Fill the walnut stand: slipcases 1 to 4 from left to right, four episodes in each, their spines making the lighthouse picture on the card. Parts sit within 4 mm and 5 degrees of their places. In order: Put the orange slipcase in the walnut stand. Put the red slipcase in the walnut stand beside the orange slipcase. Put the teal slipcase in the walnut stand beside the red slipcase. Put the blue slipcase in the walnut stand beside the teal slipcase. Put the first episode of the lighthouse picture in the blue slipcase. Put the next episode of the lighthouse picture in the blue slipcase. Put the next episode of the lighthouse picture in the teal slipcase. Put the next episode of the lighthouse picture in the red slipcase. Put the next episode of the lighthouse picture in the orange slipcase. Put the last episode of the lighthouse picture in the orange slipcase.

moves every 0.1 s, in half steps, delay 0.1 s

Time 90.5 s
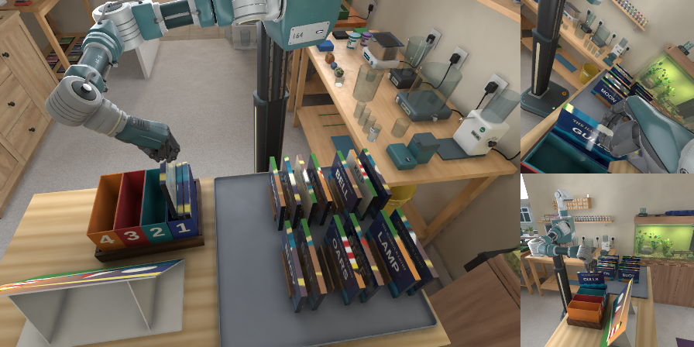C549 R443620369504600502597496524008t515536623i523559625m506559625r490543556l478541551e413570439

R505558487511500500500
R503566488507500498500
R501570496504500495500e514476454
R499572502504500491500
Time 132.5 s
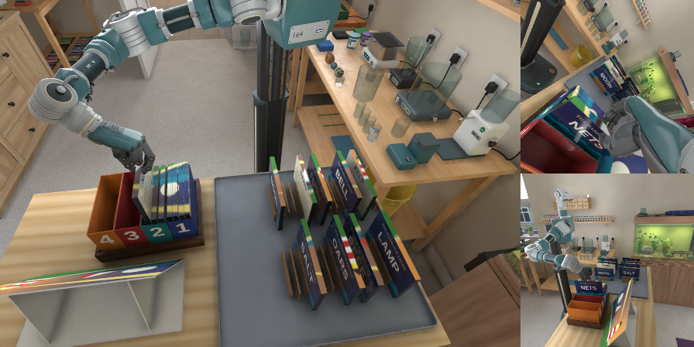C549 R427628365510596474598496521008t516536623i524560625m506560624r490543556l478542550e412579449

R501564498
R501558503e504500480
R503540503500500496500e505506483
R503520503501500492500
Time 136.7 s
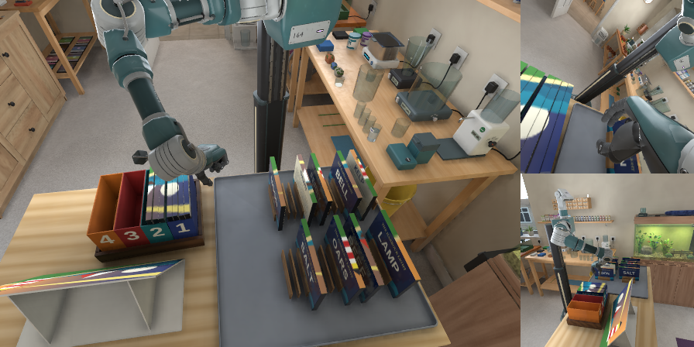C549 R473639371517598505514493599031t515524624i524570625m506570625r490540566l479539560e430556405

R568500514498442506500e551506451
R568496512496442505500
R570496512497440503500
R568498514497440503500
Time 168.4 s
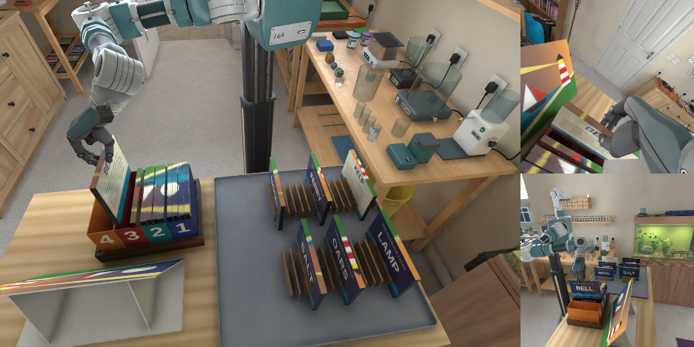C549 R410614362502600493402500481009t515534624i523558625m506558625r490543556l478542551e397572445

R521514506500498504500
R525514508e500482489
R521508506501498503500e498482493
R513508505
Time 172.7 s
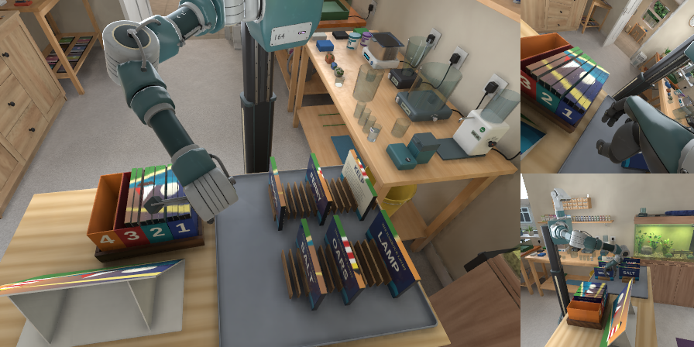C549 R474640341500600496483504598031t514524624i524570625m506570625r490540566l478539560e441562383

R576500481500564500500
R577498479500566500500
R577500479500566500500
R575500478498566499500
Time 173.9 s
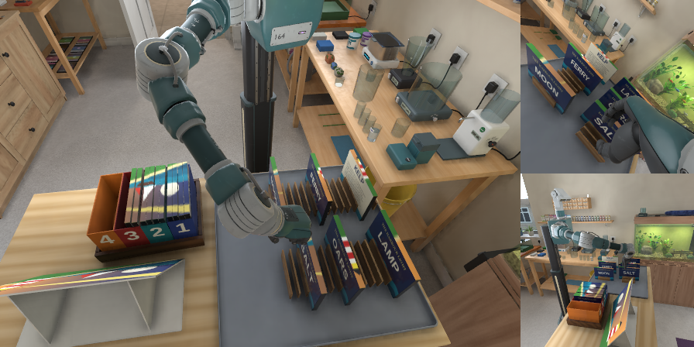C549 R521641326499600501593501535031t514524624i524570625m506570625r490540566l478539560e455567377

R584524477496538499500
R564528484496518499500
R533522493
hold
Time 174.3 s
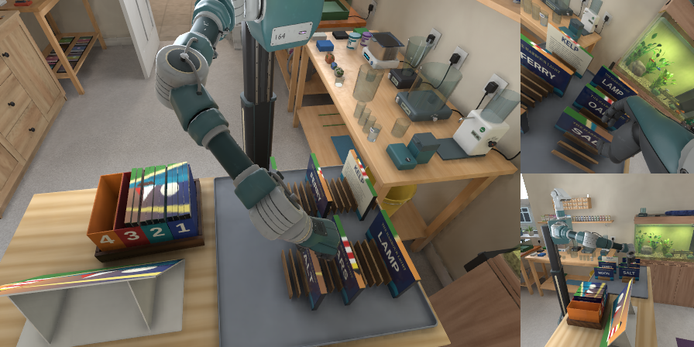C549 R536645321500600501599500513031t514524624i524570625m506570625r490540566l478539560e464569375

hold
hold
hold
R503498503
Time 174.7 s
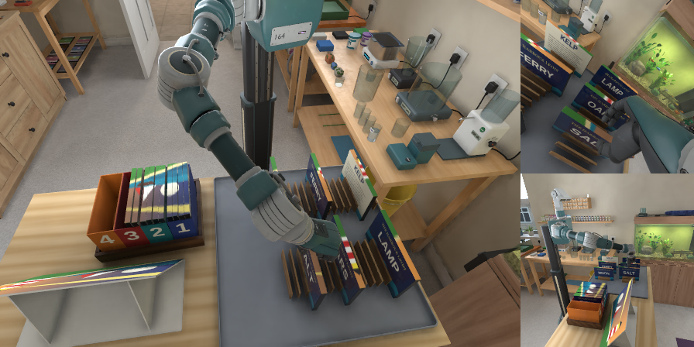C549 R536646321500600500599500513031t514524624i524570625m506570625r490540566l478539560e465570375

R503502503t501501501i500498501m500497500
R502518501t501507501i500492501m500491500
R500534500t500511500i500488500m500488500
R500528500t500511500i500492499m500494500
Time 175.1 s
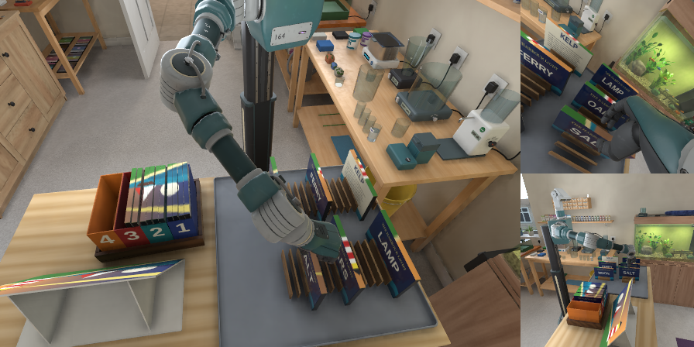C549 R536648321500600500599500513023t515527625i524565626m506565626r490540566l478539560e466571375

Rt500505500i500494500m500495500
Rt500499500i500498500m500499500
Rt501508497i499494498m500494497r500500499l500500499
R500496504t502518493i498491496m500491495r500500497l501500497
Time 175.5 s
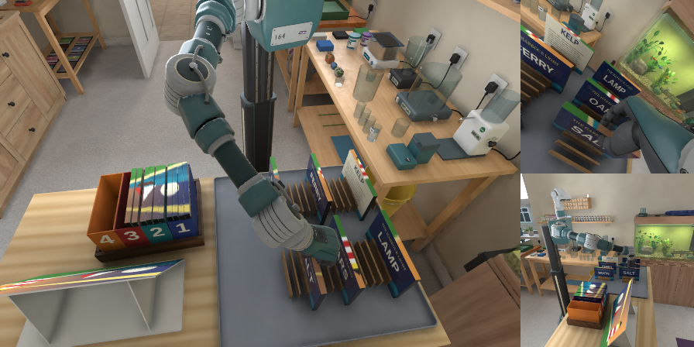C549 R536651320500600500599500514012t515532625i524559626m506559626r490540566l478539560e467573375

R500486504t502519493
R501452503i499491497r500500497l501501497e495472496
R499418502m499491497r500500497l501501497e486450497
R494382504t502518494r500500497
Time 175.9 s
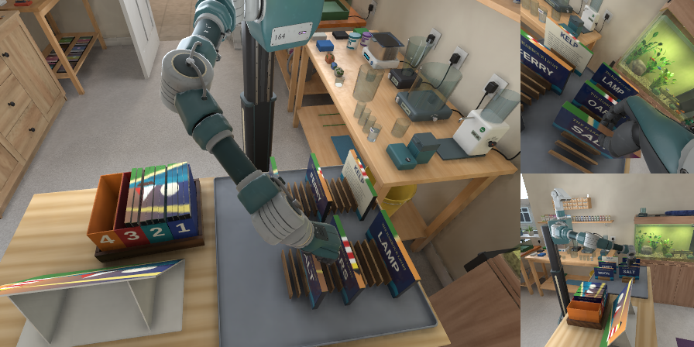C549 R536645320500600500599500513009t515534624i524558625m507558625r490540563l479539556e466571375

R484368507r500500497l500500498
R462364509t501517494m499492496r500500497l500500498
R442374512t501515495i498492497l500500498
R414392516502502501500t501514495m500493496r500501498l500501498
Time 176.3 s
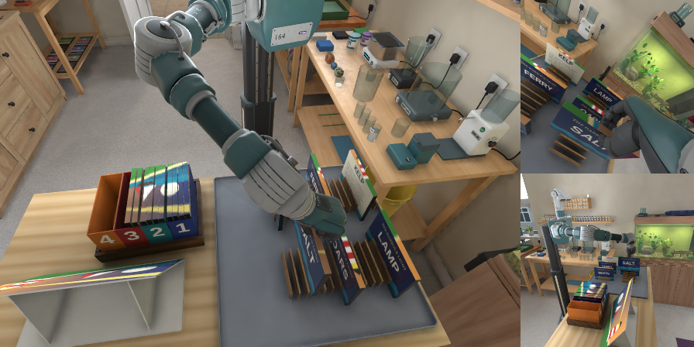C549 R531620321500600499599500514009t515534624i524558625m506558625r490540559l479540553e458557376

R395414521t501514496i498493498m500493497r500501498
R377442525502500501500l500501499
R368464525499498502500r499501499l500501499
R362484528
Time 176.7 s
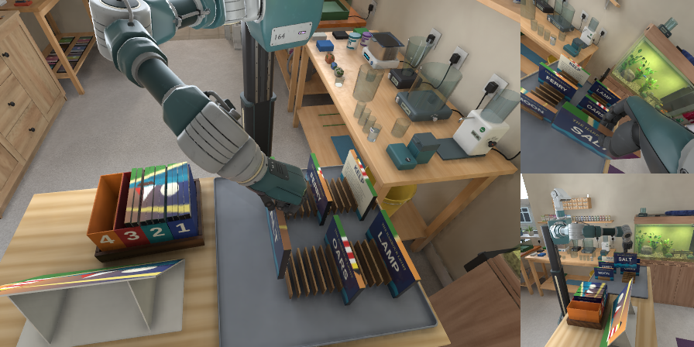C549 R509605325500600500599500513009t515534624i524558626m506558625r490541557l479541552e440550384

R361494527499498502500t501513496m500494497r499501499
R361498527t501512496i499493497r500502499
R361498527500496500500t501511497i499494498m500495498e438508555
R362498530m499495498e445508552
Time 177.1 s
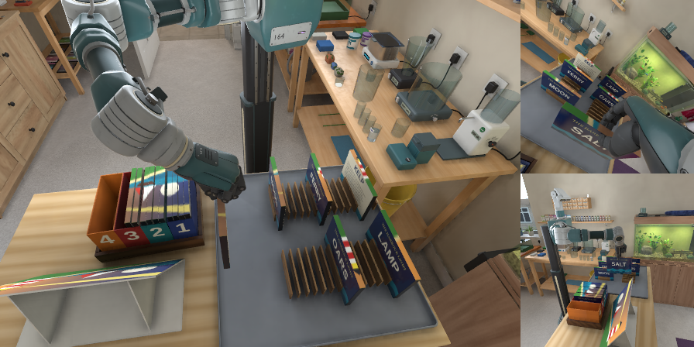C549 R481603330500600499599501514009t515534624i524558625m507558625r490543556l478542551e423552395

R362496530499496502500e449518553
R364498535e455520553
R364498541
R366498551499498502500
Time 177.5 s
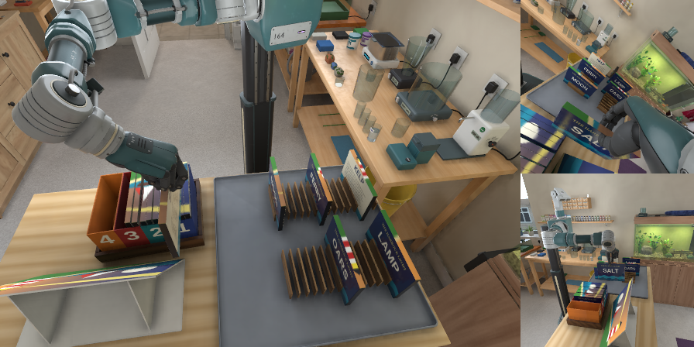C549 R453604336499600498599501516009t515534624i524558626m506558625r490543556l478542551e412555407

R370496559
R376498570499496502500t501510497
R382502576i499495498
R388518578
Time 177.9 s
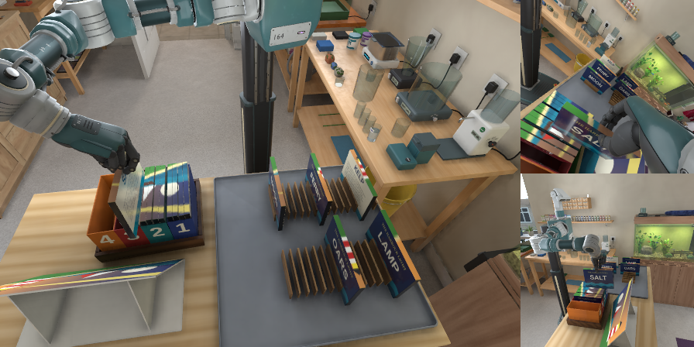C549 R427604348499600497598501518009t515534624i524558626m506558625r490543556l478542551e404560420

R398534574499498502500m500496498
R428550553i499494498m500495498
R462552532
R487536512t501511496
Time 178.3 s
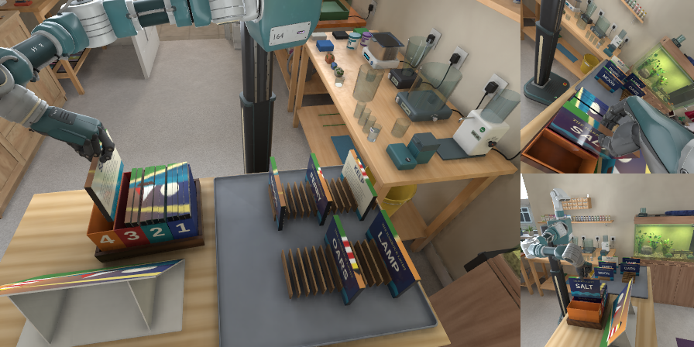C549 R409611361499600496598502519010t515534624i524558625m506558625r490543556l478542551e399566433

hold
hold
Rt501513496i499493498m500494498
Rt501514495i499492497m499493497
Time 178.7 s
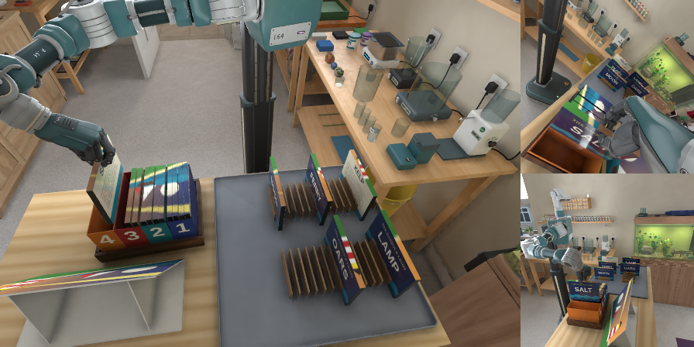C549 R408615361498600496598502519009t515534624i524558625m506558626r490543556l478542551e398566434

R507502505499500497500t501515495
R512510507497500492500
R516512508495500490500t502514496m500493497
R516508508
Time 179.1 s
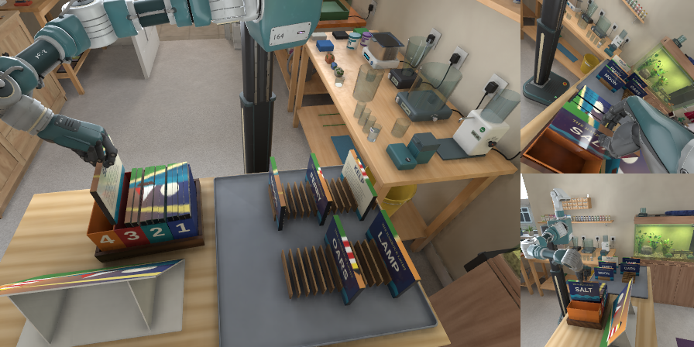C549 R409616362502600495598499519009t515534624i524558625m506558626r490543556l478542551e398566435

R512506507497500497500
R508510507
R503516510
R500520511e500506500
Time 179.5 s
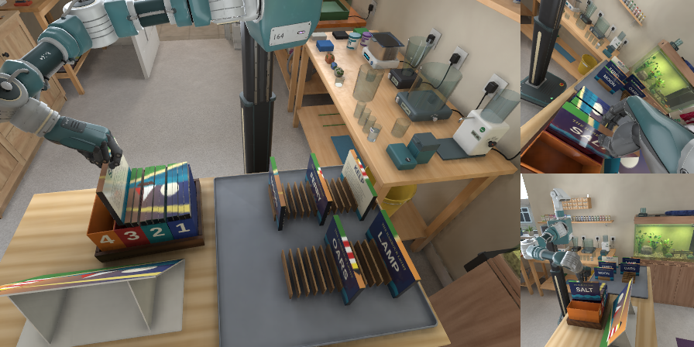C549 R411618362504600494598497519009t515534624i524558625m506558626r490543556l478542551e398567437

R500532504503500499500e504504491
R504548495507500498500t502513496i498494498m499494497
R504562491510500497500
R502566490508500497500
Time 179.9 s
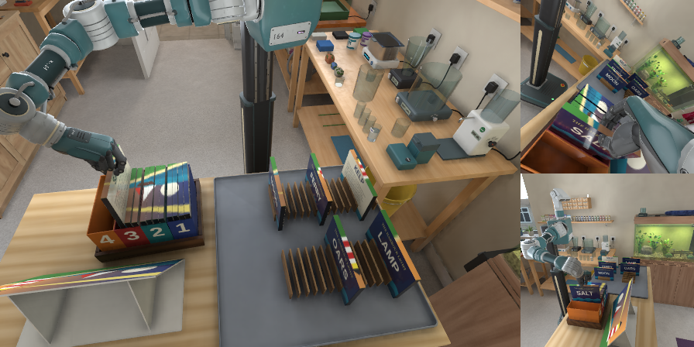C549 R411626362505600497598496519009t515534624i524558625m506558625r490543556l478542551e398568435

R498568493504500495500
R501568498501500492500
R501556503501502492500
R500534504t501514495i499493497
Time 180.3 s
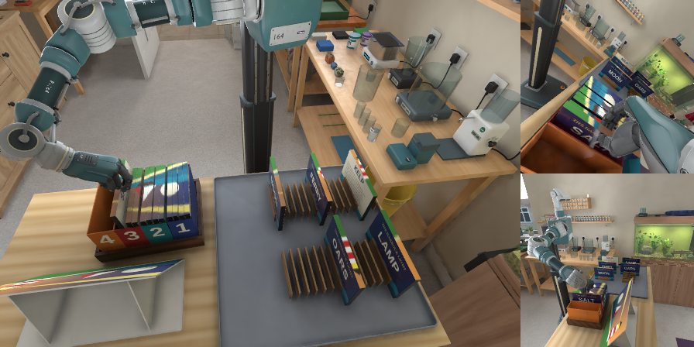C549 R411641360510600500598491519009t515534624i523558625m506558625r490543556l478542551e401564426

R500514504499500497500
R502504505499498497500
R502502505499500497500t502515495i499492497m500493497
Rt502516494i499491497
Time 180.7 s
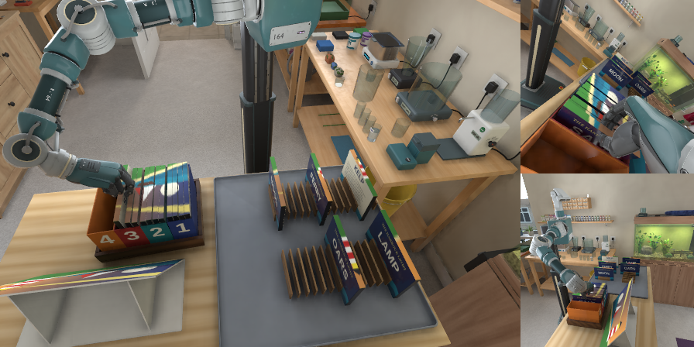C549 R411644360512599500598488519009t515534624i523558625m506558625r490543556l478542551e403563422

Rt502517494m500492496
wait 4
R504496506
hold
Rt501516495m500492497
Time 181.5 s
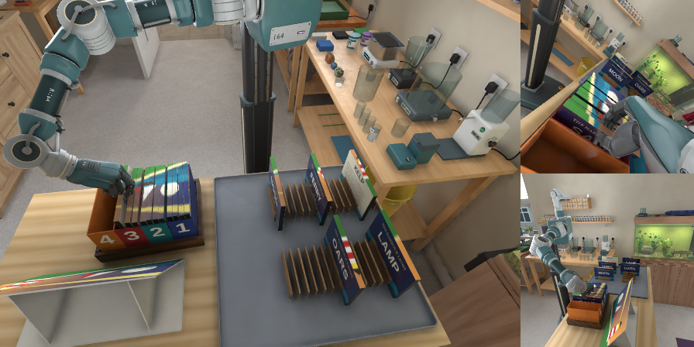C549 R411645360512599500598488518009t515534624i524558625m506558625r490543556l478542551e403563422

R502496505501500498500
hold
hold
R502498505t501512496i499493498m499494497
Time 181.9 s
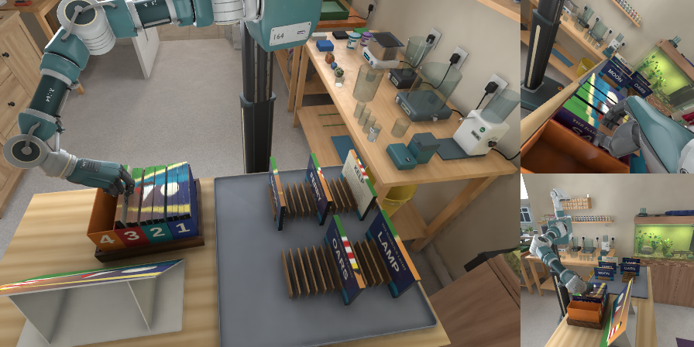C549 R411644360513599500597487518009t515534624i524558625m507558626r490543556l478542551e403563421

Rt500504499i499497499m500498499
R502496505t500499500i500501500m500501500
R505490504t500499500m500501500
R517478507t500499500i500502500m500502500
R537468510499500502500t500498500i500502500m500502500
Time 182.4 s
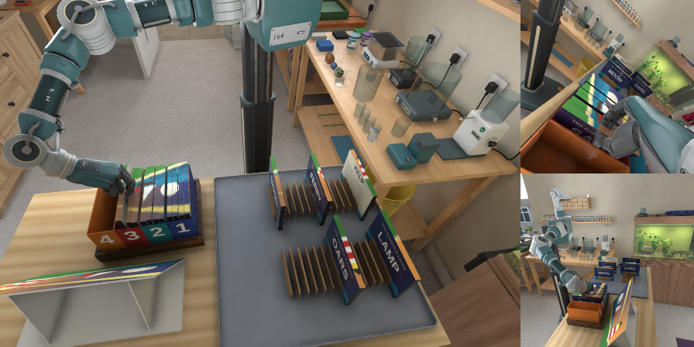C549 R412644360513599500597487518013t515532624i524560625m507560626r490543556l478542551e403563422

R577470517t500495500i500506500m500506500r500499501l500499501e482502540
R615482524500502504500t500491500i500510500m500510500r500500503l501498503e484500537
R638492526500502504500t500493500m500508499r500498506l500498505
R642496528500502504500r500499503l500499503
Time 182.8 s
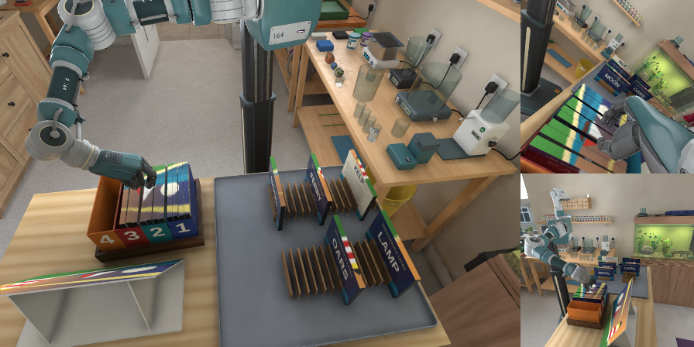C549 R428639363510599500598490518026t515526624i524567625m507568626r490543558l479540553e400564430

R642496526500502504500r500497504l500500502
R642498526500502504500r500498504l501500502
R642500526499502504500
R644500526499504504500
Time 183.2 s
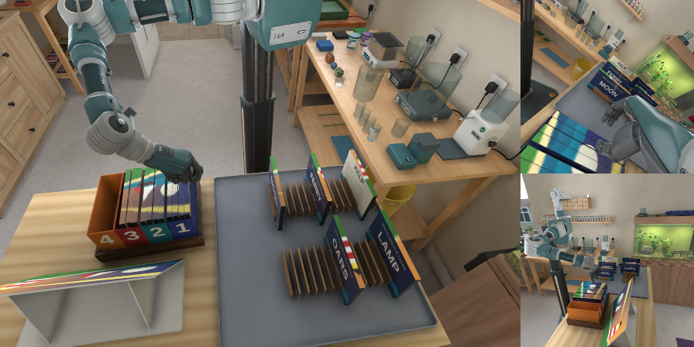C549 R456639368506600501598494517032t515523624i524570625m507570625r490539564l479539557e400563430

R644500526499504504500r500501501l500500502
R642500526500502504500r500501501
R643502524500502504500r500501501l500500502
R643504524499502504500r500500501
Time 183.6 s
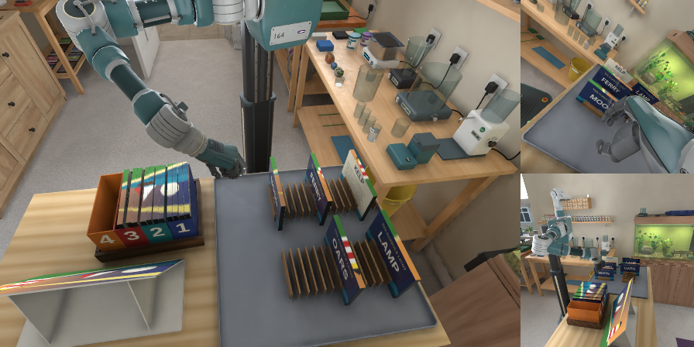C549 R484639372503600501599497515032t515523624i524570625m507570625r490540565l479539559e404562420

R641510525499502504500
R630518525499502504500
R602528520
R567534515e557492443
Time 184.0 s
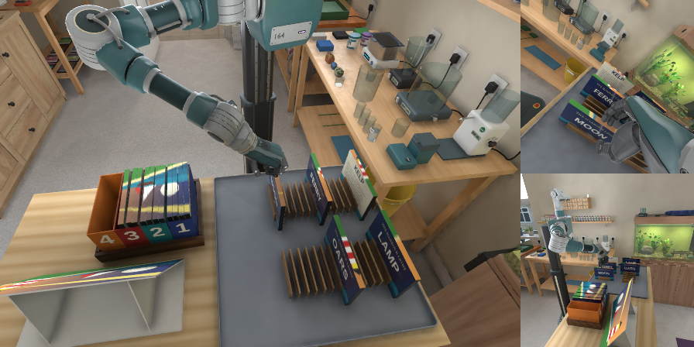C549 R511641376500600500599500513032t515523624i524570625m507570625r490540566l479539559e417562401

R531524510
R511508504
hold
hold
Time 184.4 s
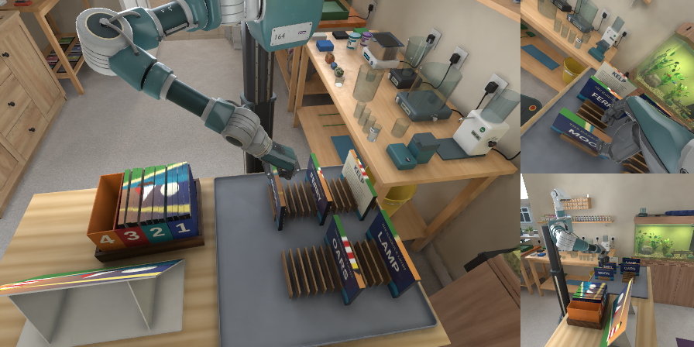C549 R518645378500600500599500513032t515523624i524570625m507570625r490540566l479539559e425561393

hold
hold
R501500503
R500502500
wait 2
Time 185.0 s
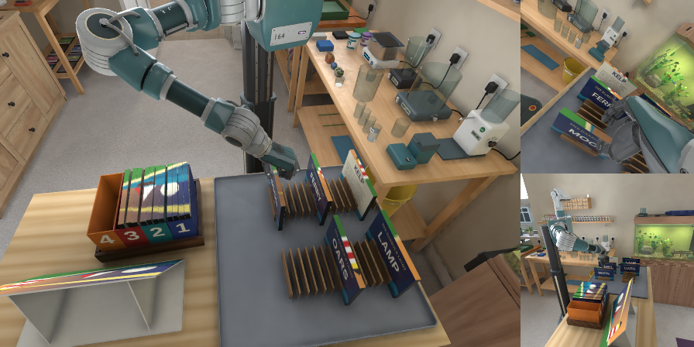C549 R517646377500600500599500513032t515523624i524570625m507570625r490540566l479539559e425561393

hold
R499520502t500505500i500495500m499495500
R499538504t500510500i500489500m499490500
R499534504t500511500i500488500m500488500
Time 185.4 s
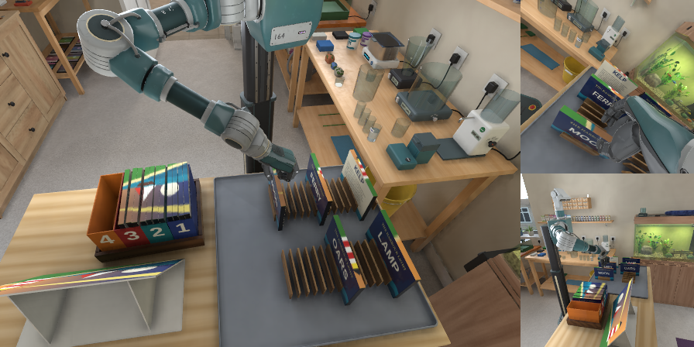C549 R517648377500600500599500513027t515526624i524568626m506568625r490540566l479539559e425561393

R500514504t500502500i499498500m500499500
Rt501511497i499494498m500495498r500500498l500500499
Rt502521492i498490496m499491496r500500497l501500497
R501494503t503527489i498486495m499486494
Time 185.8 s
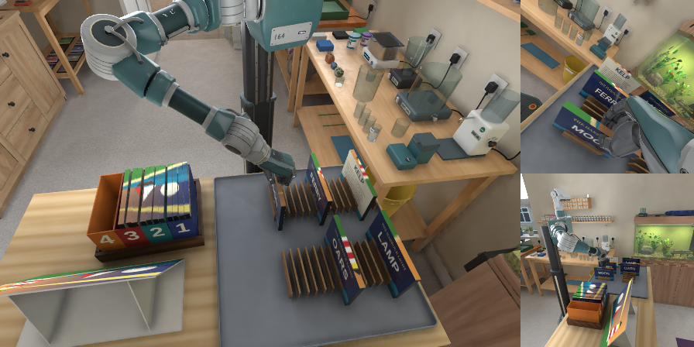C549 R517651377500600500599500513010t515535624i524560625m506560624r490540565l478539559e426563392

R501486503i498486495r500500497l501501497
R502456501r500500497
R501422503t503524490m500489495r500500497l500500498
R504386501t503523490i497488495m500490495r500500497l500500498
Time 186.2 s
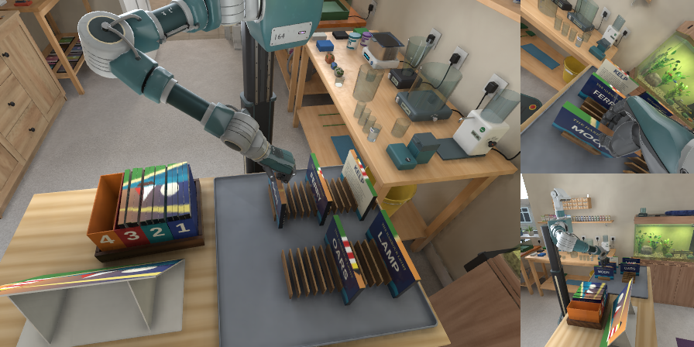C549 R517646377500600500599500513008t515535623i524559625m506559624r490540561l479540555e425562393

R501368503t503522491i497489496m500490496l500500498
R492362499499500502500t503521492m499491496r500501497l500501498e471466531
R474368496t502520492i498490496l500501498e462470541
R439394491t502519493
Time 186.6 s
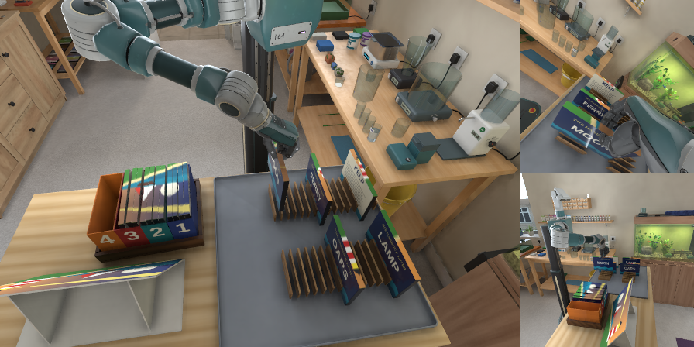C549 R516621377500600499599500513008t515536623i523559625m506559625r490540558l479541553e419556399

R404426488t502518493r499501499l500501499
R377460484l500501499
R365484482500498500500
R364498481r500501499
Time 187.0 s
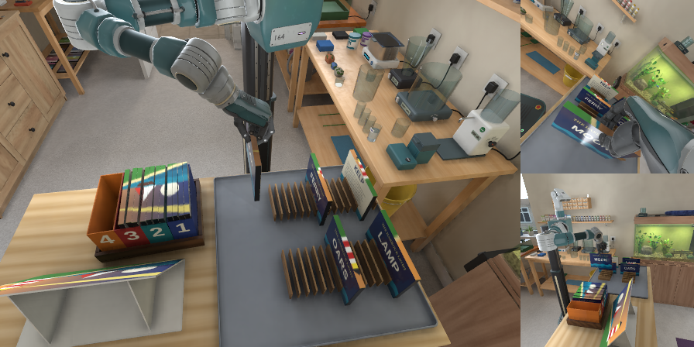C549 R496607374500600499599500513008t515536623i523559625m506559625r490541557l478542551e408558413

R364502481499498502500
R364502481499498502500
R362500480499496502500
R361500482499496502500
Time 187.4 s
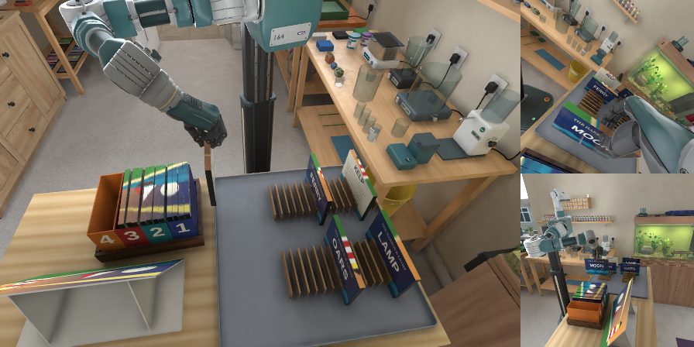C549 R468607370501600498599500515008t515536623i523559625m506559625r490542556l478542551e400565429

R361500482e491516533
R362500480499498504500e495516524
R362500480499496504500e499510508
R362500480
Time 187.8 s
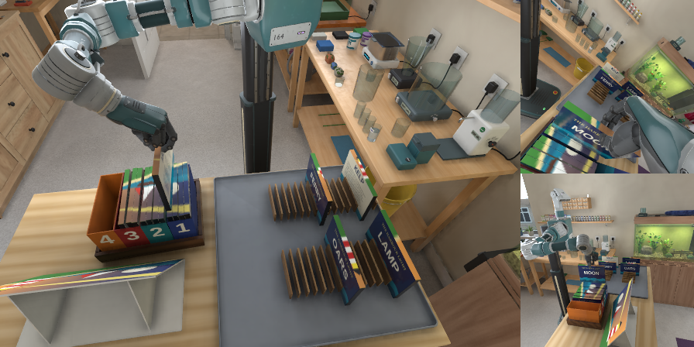C549 R440607366500600497599500516008t515536623i523559625m506559625r490542556l478542551e398568437

R361502482499498502500
R364504481
R374512483499498504500
R412528489
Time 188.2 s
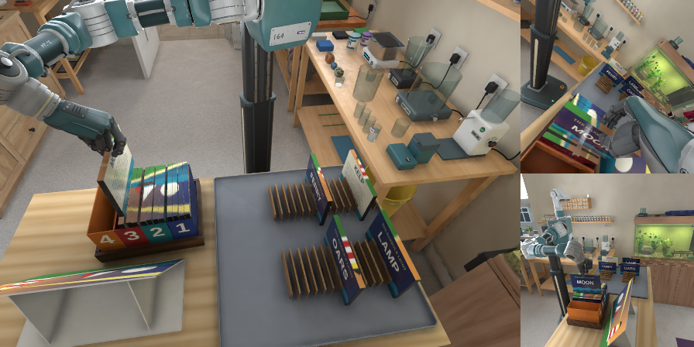C549 R413608362501600497598500518008t515536623i523559625m506559625r490542556l478542551e398567436

R454542497499498504500
R485532500
R497514503
hold
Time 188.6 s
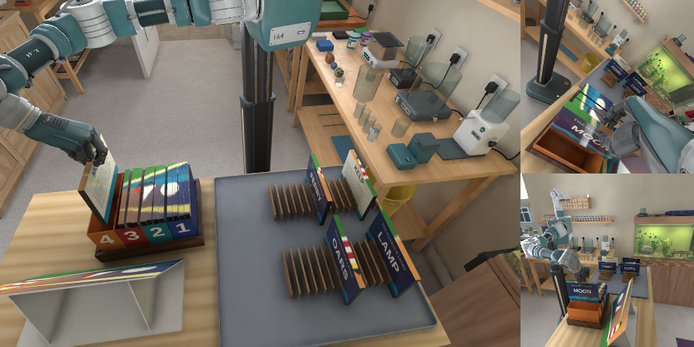C549 R404614361500600496598501519008t515536623i523559625m506559625r490542556l478542551e399566433

hold
hold
R498510499503500497500
R495520496504500495500
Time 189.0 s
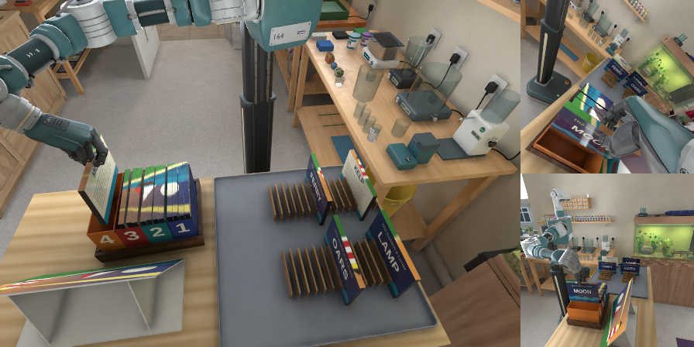C549 R404615361499600496598502519008t515536623i523559625m506559625r490542556l478542551e399566433

R495520496504500495500
R499510497
R514502503
R527498508500500500500
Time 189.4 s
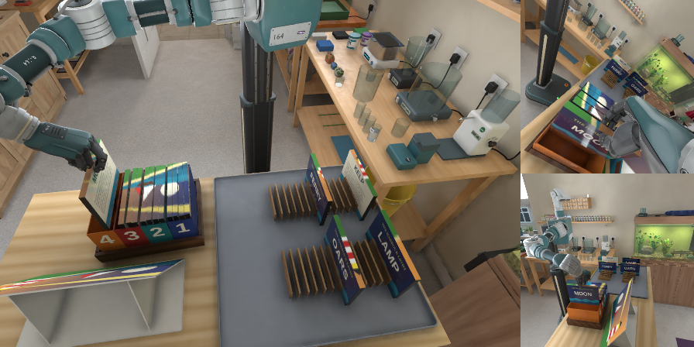C549 R403618359502600498598498519008t515536623i523559625m506559625r490542556l478542551e400564430

R536498512e498512506
R534498511
R522498509496500499500
R510500508494500498500
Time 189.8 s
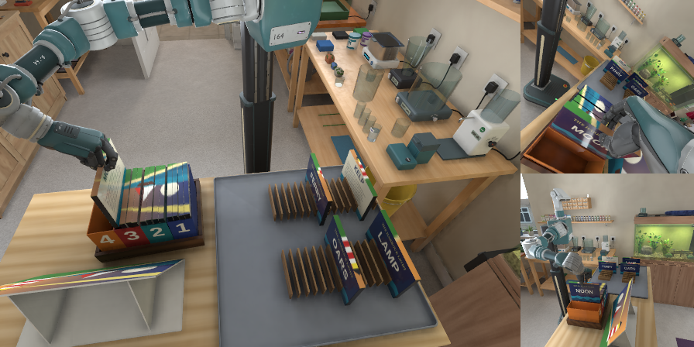C549 R409618361502600498598498519008t515536623i523559625m506559625r490542556l478542551e399566432

R506500511493500497500
R508502514493500497500
R505508515
R500520511
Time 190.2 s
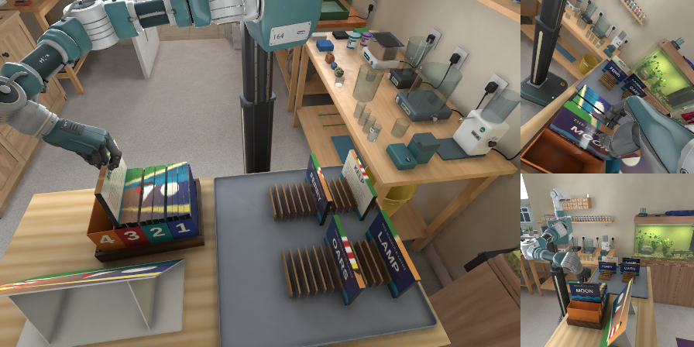C549 R410619362503600494598498519008t515536623i523559625m506559625r490542556l478542551e398568436

R497540501504500501500
R497558490508500501500
R497566486508500501500
R497566490506500500500
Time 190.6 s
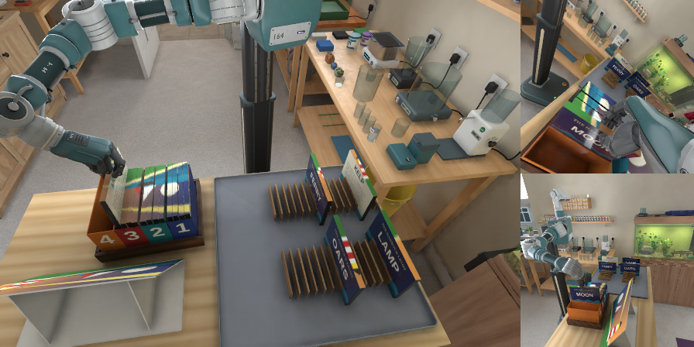C549 R409628361503600497598497519008t515536623i523559625m506559625r490542556l478542551e399567434

R499564497
R501560503
R500546504
R500530504499500497500
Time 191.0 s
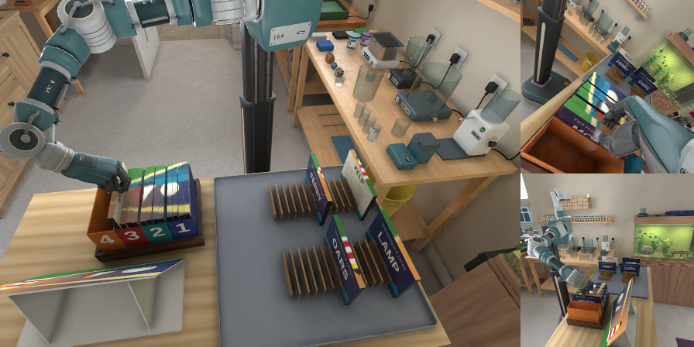C549 R409641360503600499598497519008t515536623i523559625m506559625r490542556l478542551e401564426

hold
R503502503
Rm500490495r500501499
hold
hold
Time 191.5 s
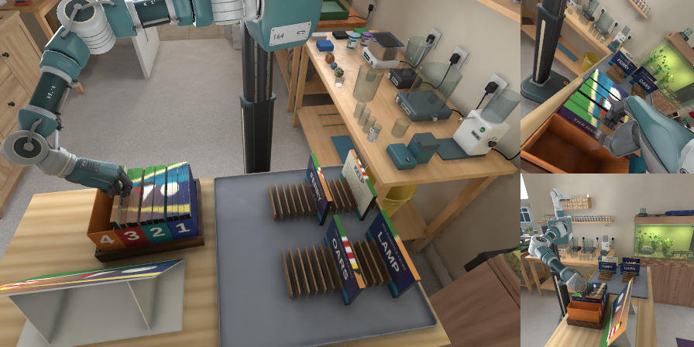C549 R409644360504600499598496519008t515536623i523559625m506559625r490543556l478542551e402564423

hold
R502496505
R503494508
hold
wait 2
